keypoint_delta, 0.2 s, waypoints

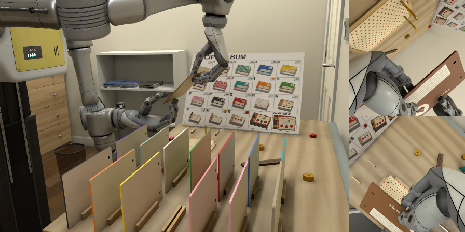R 59 119 911, -66 71 26, 70 70 -14, 0, tips 17 42 134, 24 58 135, 6 56 135, -12 53 131. L -22 183 898, 67 -71 -23, -70 -70 14, 19, tips 16 -32 134, 25 -67 135, 6 -68 135, -11 -68 131. Base. Camera 1198, -1 25 97, 100 4 0

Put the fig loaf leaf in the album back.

R500500500497497500503503499t499515495i498491497m500496498r500498499 L499501499506504500496494502t500498500i500505500m500505500r500505500 B500500500
